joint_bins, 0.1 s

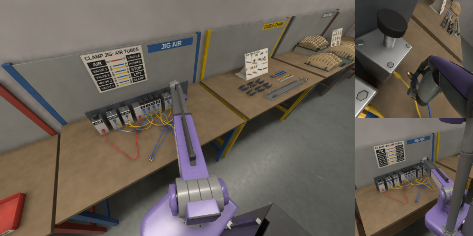R joints 34 86 259 -23 -75 71, 670 -486 85, 8 20 -98, -17 -96 -21, 0, tips 17 36 105, 19 58 104, 7 32 70, -8 29 64, -17 31 56. Torso joints 708. Base. Camera 16 117 838, 51 -45 -73, -66 -75 0

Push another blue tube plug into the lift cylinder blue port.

127 128 135 126 123 125 0 128 128 128 128 128 128 128 128 128 128 128 128 128 128 128 128 128 128 128
